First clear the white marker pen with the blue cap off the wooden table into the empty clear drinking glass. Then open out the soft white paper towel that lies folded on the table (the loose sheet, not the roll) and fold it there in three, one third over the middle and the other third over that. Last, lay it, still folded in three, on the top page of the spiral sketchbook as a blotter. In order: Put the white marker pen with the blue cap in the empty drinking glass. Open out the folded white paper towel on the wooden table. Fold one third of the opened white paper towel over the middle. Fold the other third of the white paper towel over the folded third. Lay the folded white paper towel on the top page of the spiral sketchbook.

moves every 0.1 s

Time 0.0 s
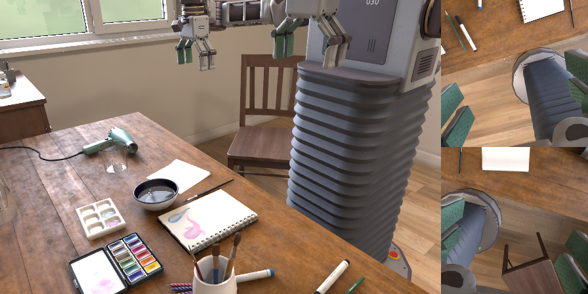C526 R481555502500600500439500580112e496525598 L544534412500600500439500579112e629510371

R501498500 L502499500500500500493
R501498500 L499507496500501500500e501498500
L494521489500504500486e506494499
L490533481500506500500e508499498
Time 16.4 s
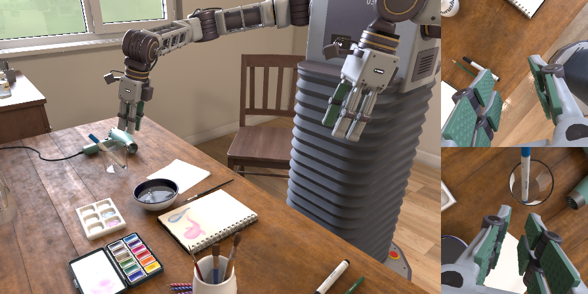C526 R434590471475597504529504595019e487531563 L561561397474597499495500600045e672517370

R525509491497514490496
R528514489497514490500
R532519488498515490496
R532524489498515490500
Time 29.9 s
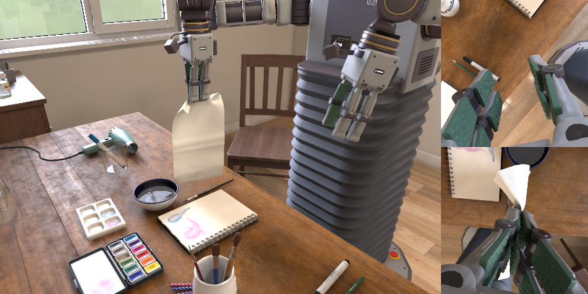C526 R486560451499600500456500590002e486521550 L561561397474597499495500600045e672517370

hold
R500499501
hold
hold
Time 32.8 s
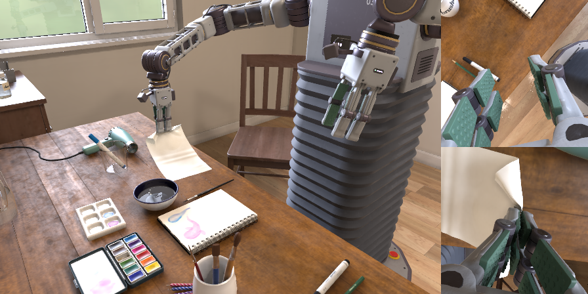C526 R447613522500600500452500588002e500530604 L561561398474597499495500600045e672517370

R487525523
R489521519
R491519517
R492518517
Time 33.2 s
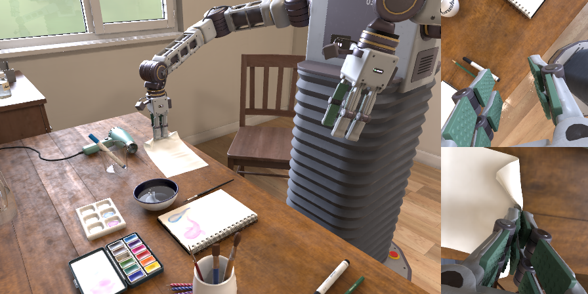C526 R443622529500600500452500588002e501531605 L561561398474597499495500600045e672517370

R493517516
R494516515500500501514
R497510510500500500506
R500503504500500500512
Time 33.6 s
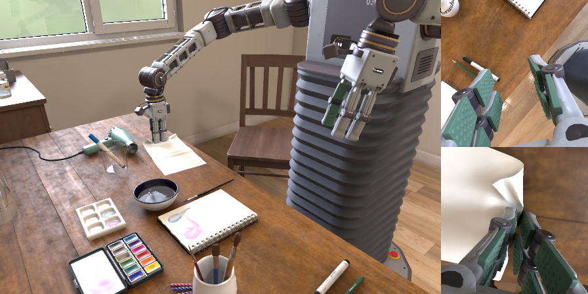C526 R440629535500600500452500588008e502532606 L561561398474597499495500600045e672517370

R501499501
R501496501
R501485501
R502472500
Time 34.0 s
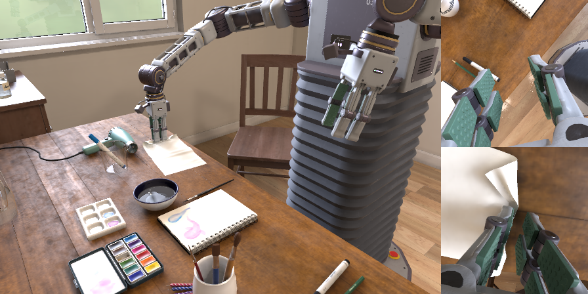C526 R440625536500600500452500588015e502532607 L560561398474597499495500600045e672517370

R505462494
R510461486
R516474473500500500500e494496492
R521489462500500500504
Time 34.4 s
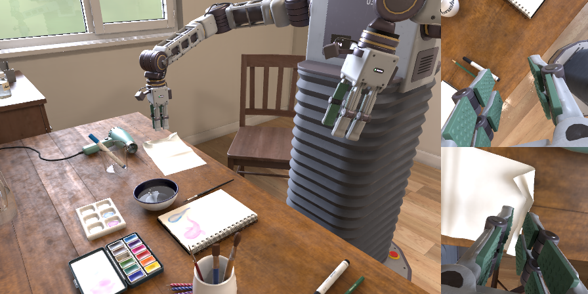C526 R445613528499600500452500588015e502528608 L561561398474597499495500600045e672517370

R525499455
R527501454
R528502455
R528502456
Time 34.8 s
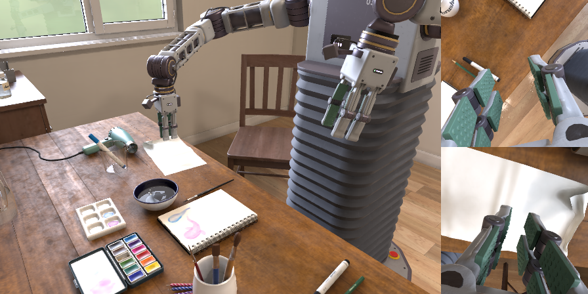C526 R455614508500600500452500588019e497532599 L560561397474597499495500600045e672517370

R527503457
R526503457
R527503458500500500503
R527502461500500500503e492509469
